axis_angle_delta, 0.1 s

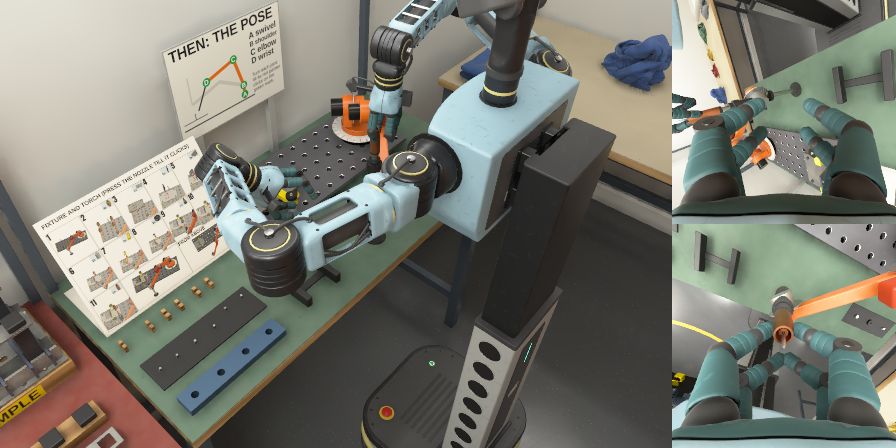R 294 22 1197, 3 -1 -100, 40 -92 2, 14, tips 19 -16 130, 19 15 130, -19 5 127, -19 -5 127. L 333 250 1130, -31 -67 -67, 23 63 -74, 38, tips 18 27 131, 19 -27 131, -19 -27 131, -19 27 131. Base. Camera -360 886 1987, 48 -52 -70, -74 -68 -1

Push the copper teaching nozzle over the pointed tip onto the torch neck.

right position: 0.0 -0.1 -0.6; rotation: -0.83 0.56 -0.10 0.4; gripper: 0.0; thumb: 0.0 1.9 -0.8; index: -0.1 -3.1 -1.9; middle: 0.0 -1.9 -1.2; ring: 0.0 1.9 -1.2
left position: 0.1 0.0 0.0; rotation: 0.62 0.78 -0.02 0.1; gripper: 3.8; thumb: 0.0 0.0 0.0; index: 0.0 0.0 0.0; middle: 0.0 0.0 0.0; ring: 0.0 -0.1 0.0
